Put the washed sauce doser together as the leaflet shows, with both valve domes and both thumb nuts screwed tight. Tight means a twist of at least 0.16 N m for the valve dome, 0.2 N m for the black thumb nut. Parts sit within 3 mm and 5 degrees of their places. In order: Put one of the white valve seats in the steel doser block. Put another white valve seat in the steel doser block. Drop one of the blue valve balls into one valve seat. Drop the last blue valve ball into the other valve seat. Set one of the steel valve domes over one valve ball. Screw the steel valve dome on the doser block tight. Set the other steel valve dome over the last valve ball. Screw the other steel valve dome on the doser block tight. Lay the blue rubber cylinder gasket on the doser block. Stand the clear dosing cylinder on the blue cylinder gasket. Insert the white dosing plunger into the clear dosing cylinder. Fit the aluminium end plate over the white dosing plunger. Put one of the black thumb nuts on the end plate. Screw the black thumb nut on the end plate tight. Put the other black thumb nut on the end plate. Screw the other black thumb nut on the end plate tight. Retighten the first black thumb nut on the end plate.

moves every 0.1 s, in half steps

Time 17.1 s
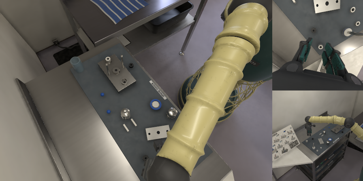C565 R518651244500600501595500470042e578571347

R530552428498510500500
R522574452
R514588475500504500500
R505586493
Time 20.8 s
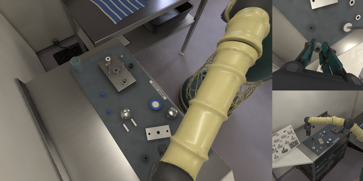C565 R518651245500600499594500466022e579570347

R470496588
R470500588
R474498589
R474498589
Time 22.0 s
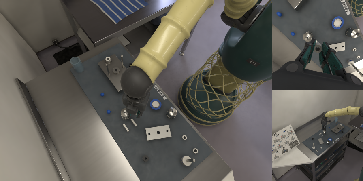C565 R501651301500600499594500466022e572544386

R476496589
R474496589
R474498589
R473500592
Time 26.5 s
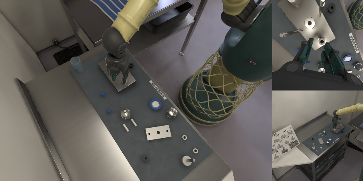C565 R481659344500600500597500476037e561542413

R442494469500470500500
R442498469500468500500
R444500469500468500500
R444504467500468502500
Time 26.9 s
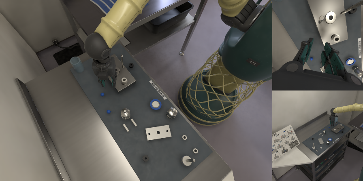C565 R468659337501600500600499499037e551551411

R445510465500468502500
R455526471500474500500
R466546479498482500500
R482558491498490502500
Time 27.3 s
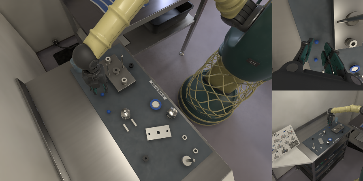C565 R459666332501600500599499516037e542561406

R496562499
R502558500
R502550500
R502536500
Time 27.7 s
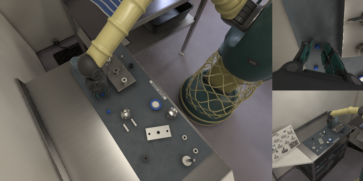C565 R459679332500600500599500517037e539566404

R502522500
hold
R502500500
hold
hold
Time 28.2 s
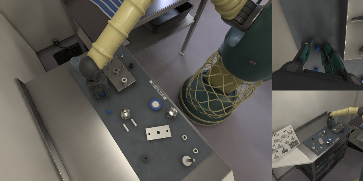C565 R459680331500600500599500517037e538567403

R500500498500500500487
hold
hold
R502500500
hold
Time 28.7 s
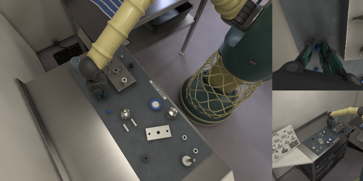C565 R459681331500600500599500517024e538567403

hold
hold
R500498500500500500486
hold
hold
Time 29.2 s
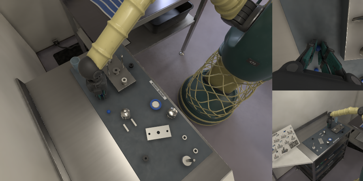C565 R459680331500600500599500517015e538567403

R502500500
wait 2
R502492500
R500484500
R500466500
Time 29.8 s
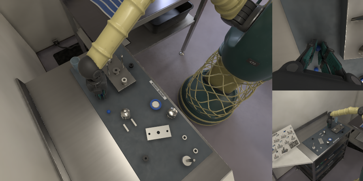C565 R459679331500600500599500517015e538567403

R502452500
R504438499
R504434501
R498434511500498500500
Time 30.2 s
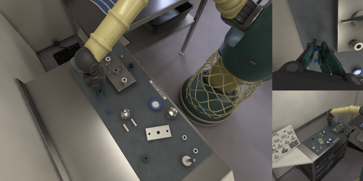C565 R459669331500600500599500517015e541562406

R488442524500496500500e503486532
R479460542500492500500
R473480555500490498500
R472494562500490500500
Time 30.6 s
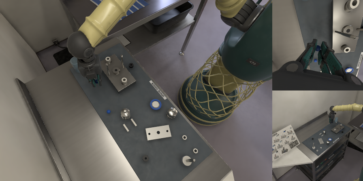C565 R456658338500600500598500521015e541560414

R470498562502490500500
R472498562502490500500
R472498563500488500500
R483498566500488500500
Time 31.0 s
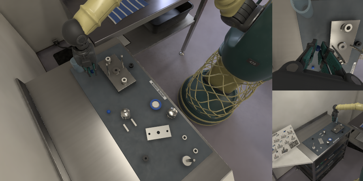C565 R448658353500600500595500530015e538561424

R499496565500488500500
R520494559502486502500
R538492555500486502500
R549494549500486500500
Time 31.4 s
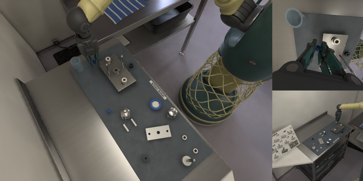C565 R451657366499600500592501540015e540557436

R550498546502486498500
R550506544502488500500
R545518541502490500500
R533530527500492498500
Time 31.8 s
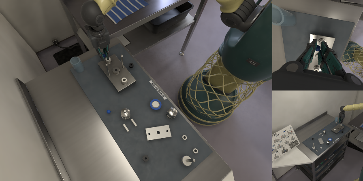C565 R462659376499600500588501548015e546552447

R517540515500496498500e491510520
R505536505e489512508
R502524502
R504508499
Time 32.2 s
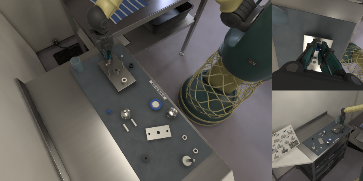C565 R464667378500600500587500550015e544554450

hold
hold
hold
R500500498
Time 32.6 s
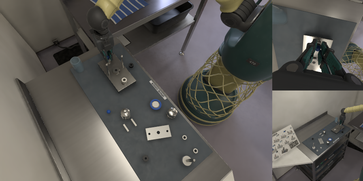C565 R464667378500600500587500549015e544554450

R501502496
R502504498
R502504500
hold
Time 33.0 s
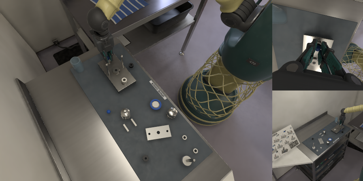C565 R464668378500600500587500550015e544555449

hold
hold
R502500500500498500517
hold
hold
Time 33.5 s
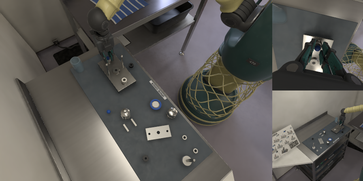C565 R464668378500600500586500550031e544555450

R500498498
hold
hold
hold
R502490500
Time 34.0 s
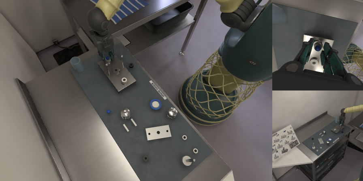C565 R464668378500600500586500550032e544555449

R502476500
R502454500
R502436500
R502422500
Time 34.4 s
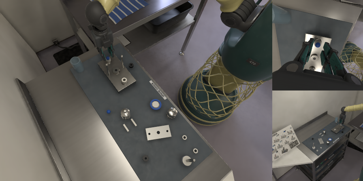C565 R464659378500600500586500550032e547552451

R501416494500504500500
R503424471502512500500
R507440446502520500500
R507466424502526500500
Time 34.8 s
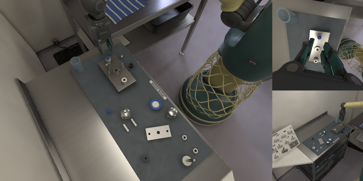C565 R464643372500600500590500543032e552547446

R505486412500532500500
R505498410500534500500
R505500410500534500500
R505502410498534500500
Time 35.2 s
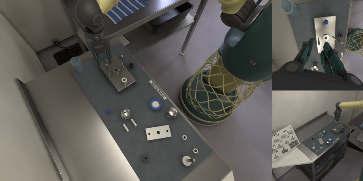C565 R465641353501600501598499520032e553546427

R505508410498532502500
R507518412500530502500
R510524413500530500500
R510528413498530500500
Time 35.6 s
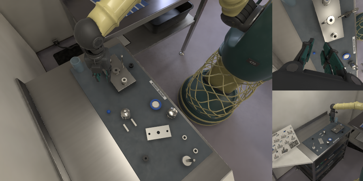C565 R467645334500600501600500496032e553549408

R508532415498530500500
R506534416498528500500
R504538416500526500500
R505550430500524502500
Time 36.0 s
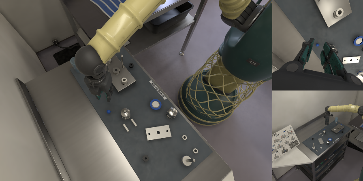C565 R468651318501600500597499477032e553556391

R505566446498520502500
R503580471
R498586490498504500500
R498582500
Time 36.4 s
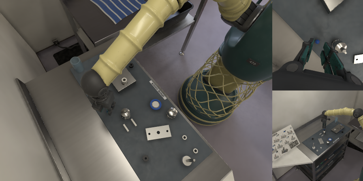C565 R468669308500600500594500466032e551564382

R502568502
R505546503
R503526504
R500512502
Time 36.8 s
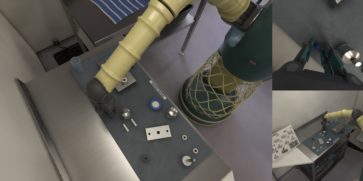C565 R469680308500600500594500466032e548567380

hold
hold
hold
R500498502500500500492
R498500502
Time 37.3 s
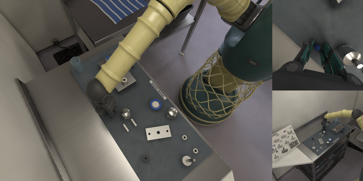C565 R469680309500600500594500466032e548568380

hold
hold
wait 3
R502500500500500500486
hold
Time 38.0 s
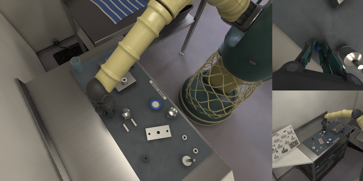C565 R468681309500600500594500466024e548568381

hold
hold
hold
hold
R500492500
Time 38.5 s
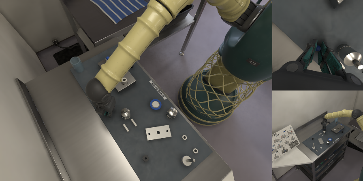C565 R468681309500600500594500466015e548568381

R500482500
R500466498
R500452498
R498440500
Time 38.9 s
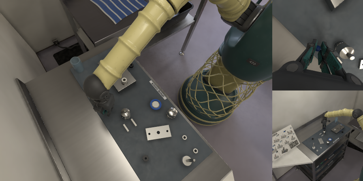C565 R468673309500600500594500466015e549566382

R499436504
R504434512
R512438522
R523458539
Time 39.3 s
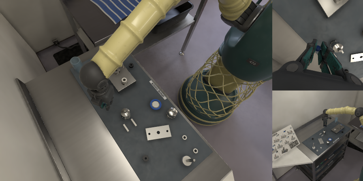C565 R469661311500600500594500466015e553559386

R529478554
R531492562e517460552
R531496564e517462552
R533498563e518464550
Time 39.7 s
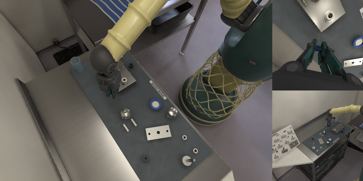C565 R476658326500600499594500466015e557550397

R533498563
R533496563
R533498563
R533504561
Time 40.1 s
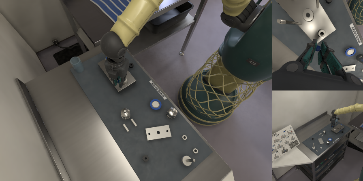C565 R483658339500600499594500466015e562543408

R532512556
R520526537
R509538519
R501536506
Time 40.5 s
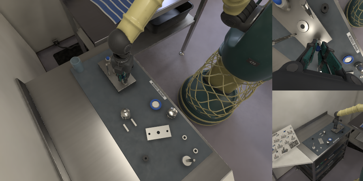C565 R487664346500600500594500466015e563540412

R500522502
R502508502
R502502500
hold
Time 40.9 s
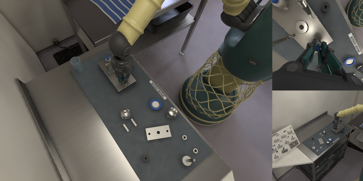C565 R487666347500600500594500466015e562541412

hold
R502502500
R502506500
R502508500
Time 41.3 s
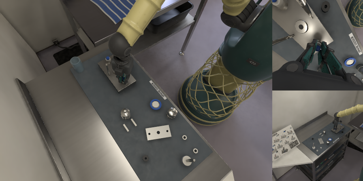C565 R487667346500600500594500466015e562542411

R500508500
hold
hold
R502502500500500500517
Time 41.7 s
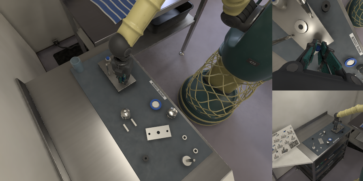C565 R487668346500600500594500466015e562542411

hold
hold
hold
hold
hold
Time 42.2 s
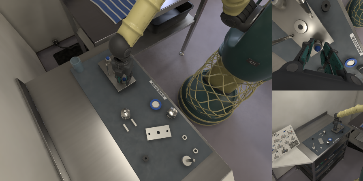C565 R487668346500600500594500466032e562542411

R500490500
R500482500
R502466500
R502454500502498500503
